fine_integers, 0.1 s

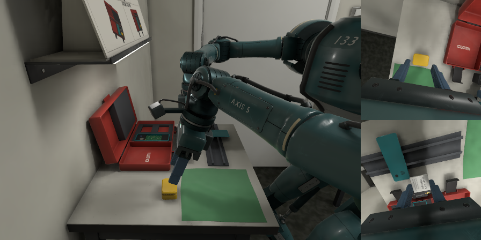R 456 -39 56, 0 0 -100, -1 100 0, 43. L 503 184 69, 34 0 -94, 0 -100 0, 54. Base. Camera 479 592 378, 2 -91 -42, -100 -2 -1
45597,-3904,5603,190,-31377,-2,4277,50280,18366,6881,30916,-8,5406,5424,0,0,0

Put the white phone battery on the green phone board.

48913,-4481,5564,188,-31422,1,3697,50283,18365,6878,30914,-8,5403,5424,-4,1,-1
